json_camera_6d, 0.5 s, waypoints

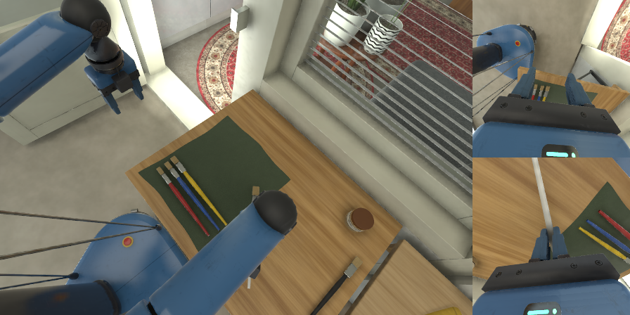R 43 189 597, -9 43 90, -99 -13 -3, 12. L -284 -148 619, -10 43 90, 70 -61 37, 60. Base. Camera 679, 9 -43 -90
{"right": {"position": [0.043, 0.189, 0.597], "rotation": [-0.106, 0.891, -0.442, -0.990, -0.134, -0.033], "gripper": 0.012}, "left": {"position": [-0.284, -0.148, 0.619], "rotation": [-0.712, -0.660, 0.240, 0.695, -0.615, 0.372], "gripper": 0.060}, "base": [0.000, 0.000, 0.000]}

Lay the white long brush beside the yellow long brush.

{"right": {"position": [-0.050, 0.095, 0.633], "rotation": [0.455, 0.819, -0.349, -0.886, 0.376, -0.273], "gripper": 0.009}, "left": {"position": [-0.284, -0.148, 0.619], "rotation": [-0.713, -0.658, 0.241, 0.694, -0.616, 0.372], "gripper": 0.060}, "base": [0.000, 0.000, 0.000]}
